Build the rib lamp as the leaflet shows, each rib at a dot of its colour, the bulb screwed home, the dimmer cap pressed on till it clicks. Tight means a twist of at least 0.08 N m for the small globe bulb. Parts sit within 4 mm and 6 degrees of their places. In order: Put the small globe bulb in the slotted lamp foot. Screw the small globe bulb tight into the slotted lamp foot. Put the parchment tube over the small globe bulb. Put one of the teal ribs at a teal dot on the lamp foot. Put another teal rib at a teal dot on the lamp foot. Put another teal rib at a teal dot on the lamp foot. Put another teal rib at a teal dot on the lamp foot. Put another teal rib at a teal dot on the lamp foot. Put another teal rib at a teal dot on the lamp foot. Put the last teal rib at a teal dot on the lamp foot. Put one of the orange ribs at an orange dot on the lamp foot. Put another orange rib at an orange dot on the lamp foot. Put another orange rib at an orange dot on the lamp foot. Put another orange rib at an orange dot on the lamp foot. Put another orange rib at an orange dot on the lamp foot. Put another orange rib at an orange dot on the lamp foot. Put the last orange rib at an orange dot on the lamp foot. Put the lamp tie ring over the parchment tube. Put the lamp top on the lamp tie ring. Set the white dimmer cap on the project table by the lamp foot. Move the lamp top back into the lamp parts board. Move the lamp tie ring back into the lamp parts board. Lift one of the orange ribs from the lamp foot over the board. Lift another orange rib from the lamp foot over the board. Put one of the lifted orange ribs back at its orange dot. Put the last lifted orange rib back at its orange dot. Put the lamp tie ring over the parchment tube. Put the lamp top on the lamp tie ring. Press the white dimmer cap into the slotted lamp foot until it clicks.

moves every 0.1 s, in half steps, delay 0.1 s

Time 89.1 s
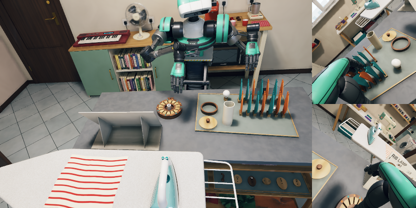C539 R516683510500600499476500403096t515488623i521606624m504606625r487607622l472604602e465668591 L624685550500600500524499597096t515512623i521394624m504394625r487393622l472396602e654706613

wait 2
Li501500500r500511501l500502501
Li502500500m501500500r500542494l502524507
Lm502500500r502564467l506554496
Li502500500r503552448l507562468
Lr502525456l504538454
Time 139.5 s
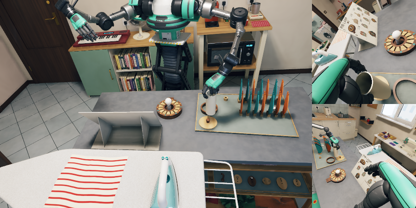C539 R396605551538591518546499411096t515488623i521606624m504606625r487607622l472604602e396612621 L554693495501600500592500538052t515487624i524421625m506420625r490458556l478458550e610619574

L401476552
L400476553e493500490
L398476552
L399474551
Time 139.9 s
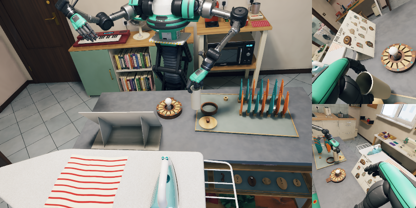C539 R396605551538591518546499411096t515488623i521606624m504606625r487607622l472604602e396612621 L533688506501600500592500538052t515487624i524421625m506420625r490458556l478458550e609618573

L399476551
L399474551
L399476551
L402476551
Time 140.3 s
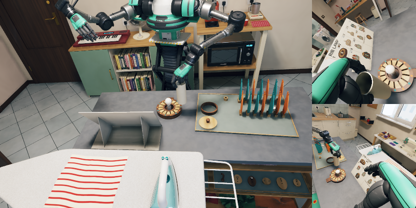C539 R396605551538591518546499411096t515488623i521606624m504606625r487607622l472604602e396612621 L510683517500600500592500538052t515487624i524421625m506420625r490458556l478458550e602625568

L413478545
L432482534
L461490521
hold
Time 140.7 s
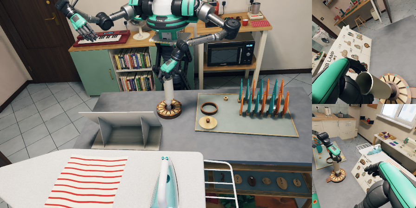C539 R396605551538591518546499411096t515488623i521606624m504606625r487607622l472604602e396612621 L493679525500600500592500538052t515487624i524421625m506420625r490458556l478458550e594631563

hold
hold
hold
L501526499499500501500
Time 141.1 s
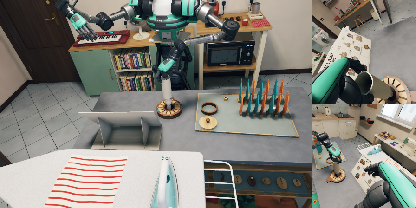C539 R396605551538591518546499411096t515488623i521606624m504606625r487607622l472604602e396612621 L493679526500600500592500538052t515487624i524421625m506420625r490458556l478458550e594631563

L503552497
L503572497
L503572497
L500572500499500501500
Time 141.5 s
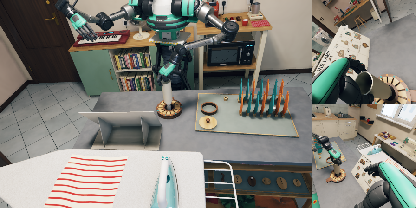C539 R396605551538591518546499411096t515488623i521606624m504606625r487607622l472604602e396612621 L493690525500600500592500538052t515487624i524421625m506420625r490458556l478458550e594635564

L500562503
L500538500
L500514500
Lt502488499r499499500
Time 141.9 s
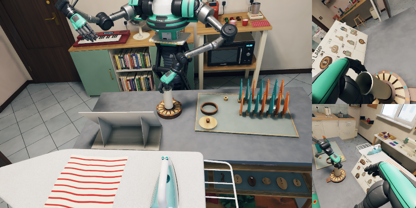C539 R396605551538591518546499411096t515488623i521606624m504606625r487607622l472604602e396612621 L493701525499600499592501538052t515487624i524421625m506420625r490458556l478458550e593638565

hold
hold
hold
L501504501
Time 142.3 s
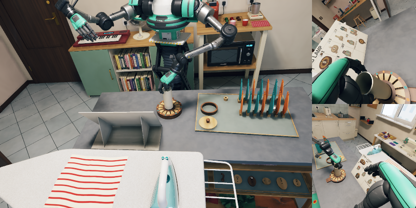C539 R396605551538591518546499411096t515488623i521606624m504606625r487607622l472604602e396612621 L493701525499600499592501538052t515487624i524421625m506420625r490457556l478458550e593638565

L501510501501500499500
L500514500
L500514500
hold
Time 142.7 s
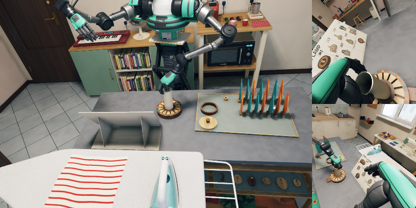C539 R396605551538591518546499411096t515488623i521606624m504606625r487607622l472604602e396612621 L493703525500600500592500538052t515487624i524421625m506420625r490457556l478458550e592639565

hold
hold
L500504500
L500510500
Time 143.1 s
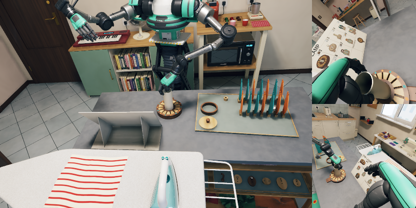C539 R396605551538591518546499411096t515488623i521606624m504606625r487607622l472604602e396612621 L493704525500600500592500538052t515487624i524421625m506420625r490457556l478458550e592639565

L499514499
L499512499t500491500i499504500m500504500
L500508500t500497500i500501500m500501500
Lt500501500i500499500m500499500
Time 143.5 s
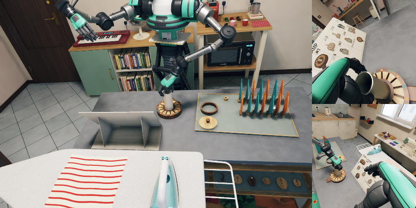C539 R396605551538591518546499411096t515488623i521606624m504606625r487607622l472604602e396612621 L493706525500600500592500538052t515488625i524420625m506420625r490457556l478458550e592640565

Lt500501500i500499500
Lt500502500i500498500m500498500
Lt500502500i500498500m500497500
Lt500505500i500494500m500494500r500501501l500501501
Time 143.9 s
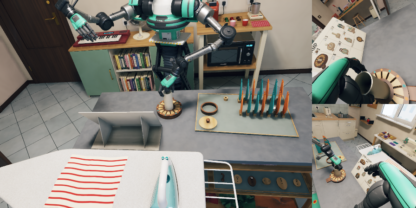C539 R396605551538591518546499411096t515488623i521606624m504606625r487607622l472604602e396612621 L493707525500600500592500538057t515490625i524418625m506417625r490457556l478458550e592641566

Lt500509500i500490500m500491500r500500503l501503503
Lr500501504l500501504
Lr501503505l501501503
Lr500502506l501500506
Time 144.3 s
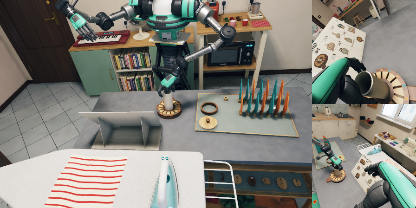C539 R396605551538591518546499411096t515488623i521606624m504606625r487607622l472604602e396612621 L493707525500600500592500538074t515498625i524409625m506409625r490458560l478460554e592641566

hold
Li499500500
Lr500500502
Ll500500501
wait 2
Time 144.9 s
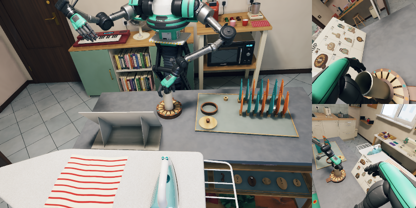C539 R396605551538591518546499411096t515488623i521606624m504606625r487607622l472604602e396612621 L493706525500600500592500538075t515499625i523408625m506408625r490460566l479461559e592641566

L500482500
L500466500
L500458500
L500462500e508480494
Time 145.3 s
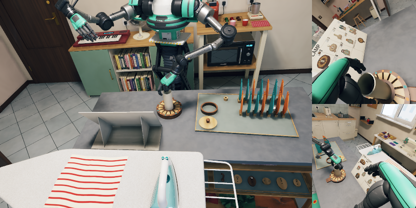C539 R396605551538591518546499411096t515488623i521606624m504606625r487607622l472604602e396612621 L493702525500600500592500538075t515499625i523408625m506408625r490460566l479461560e592639565

L500476500
L500490500
hold
hold
Li500499500m500501500
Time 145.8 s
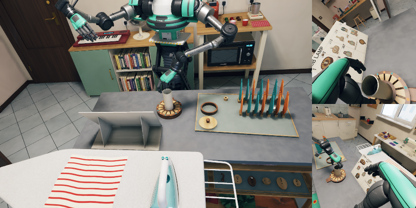C539 R396605551538591518546499411096t515488623i521606624m504606625r487607622l472604602e396612621 L493698525500600500592500538075t515499625i523408625m506408625r490460566l479461560e593637564

Lt500503500i498495500m499512499
Lt500508500i495491500m498532483
Lt500512499i493488499m499544461
Lt500510498i494491498m501533454
Lm501515468
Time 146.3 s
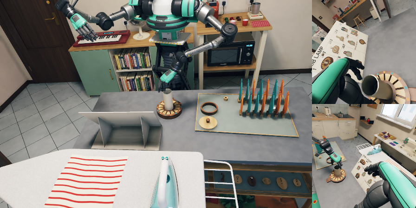C539 R396605551538591518546499411096t515488623i521606624m504606625r487607622l472604602e396612621 L493698525500600500592500538071t515509624i518397625m505449598r490460566l479461560e593637564

hold
Lm500501495
hold
hold
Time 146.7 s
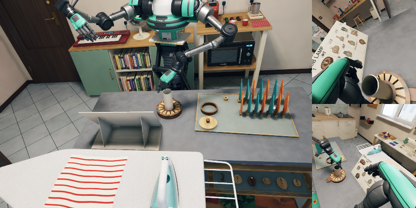C539 R396605551538591518546499411096t515488623i521606624m504606625r487607622l472604602e396612621 L493698525500600500592500538072t515512623i515394624m506456574r490460566l479461560e593637564

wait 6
L504498501500498500500t500498501i500504501
L524498501500486500500i500502501
L547496500500470500500t500495502i500505502
L576496504500454500500
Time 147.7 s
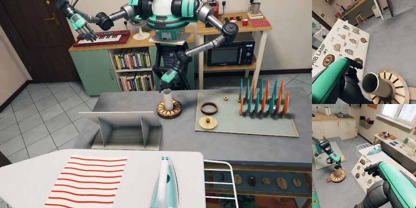C539 R396605551538591518546499411096t515488623i521606624m504606625r487607622l472604602e396612621 L496698525500600500590500544069t515510623i515396624m506456574r490460566l479461560e594636565

L598494505501440499500t500495501i500506501
L612494504501432499500t500495500
L615494504500428500500t500494500i500505500
L616494503500428500500t500497500
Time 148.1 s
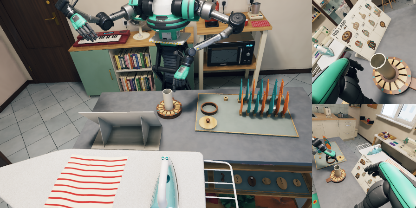C539 R396605551538591518546499411096t515488623i521606624m504606625r487607622l472604602e396612621 L520696526500600499558500581058t515503625i516404626m506456574r490460566l479461560e610621575

L617494501501426499500t500495500i500506500
L617494501503426500500t500491500i500509500
L618496504503426500500t500497500i500503500r500500499l500500499
L619496503501428499500t500501500r501500500l500501500
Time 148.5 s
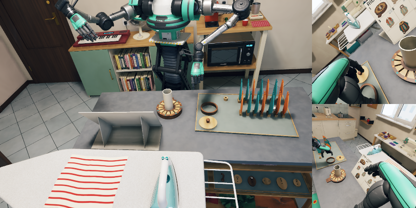C539 R396605551538591518546499411096t515488623i521606624m504606625r487607622l472604602e396612621 L543695526499600500510500599046t515495625i516412626m506456574r490460566l479461559e615604581

L619494503503426497500t500498500i500503500r500500501
L619494503503426497500t500491500i500510500r500500501l500500501
L619494503503426497500
L620494501501426499500t500491500i500510500e505470524
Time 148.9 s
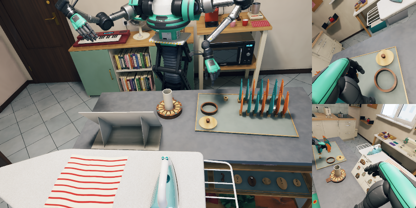C539 R396605551538591518546499411096t515488623i521606624m504606625r487607622l472604602e396612621 L567694527500600500460500592038t515490625i516419626m506456574r490460566l478461560e616593585

L620494501501426499500t499491500i499511500
L620496504501426499500t499491500i499512500
L620496504501426499500t500491499i500507499
L616496503501428499500t500490499i500508499
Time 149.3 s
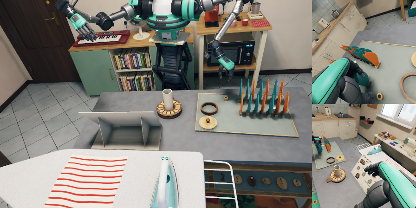C539 R396605551538591518546499411096t515488623i521606624m504606625r487607622l472604602e396612621 L592692528499600500420500560021t515480625i515431626m506457574r490460567l478461560e616588590

L609494501501432499500t500489500i500507500
L589494502501444499500t500491500i500504500
L565496501501460499500t500497500i500504500
L535498501501478499500
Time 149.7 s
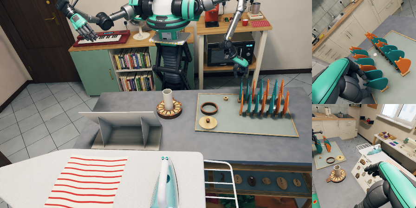C539 R396605551538591518546499411096t515488623i521606624m504606625r487607622l472604602e396612621 L610691529499600500403500524008t515469624i515436625m506457574r490460567l478461560e617587591

L513498501t501497499i501507499m500500499r500500498l501500499
Lt500499500i500501500m500500501r500500499
Lt500498500i500502500m500500501
L499504501t500500501i500498500m500500501r500500501
